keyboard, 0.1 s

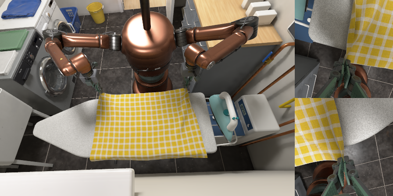R -377 800 471, 0 100 -6, -100 0 -3, 2. L 189 801 488, 1 100 -6, -100 0 -3, 2. Camera 1730, -7 89 45, 100 7 0

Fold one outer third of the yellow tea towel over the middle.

R> f3 w14 i1 x2 L> a1 f3 w14 i1 x2
